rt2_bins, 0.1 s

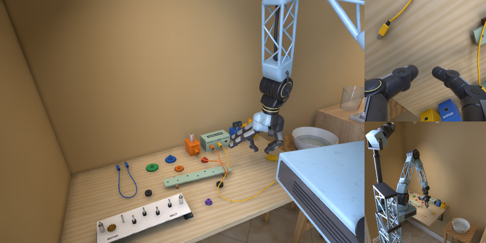R 491 93 108, 10 4 -99, 41 91 8, 22, tips 0 -24 176, 30 125 157, 0 22 178, -30 123 159. Camera -198 491 610, 90 -9 -43, -14 -99 -7

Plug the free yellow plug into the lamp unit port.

0 114 117 124 125 134 106 217 128 128 128 128 128 128 128 128 128 128 128 128
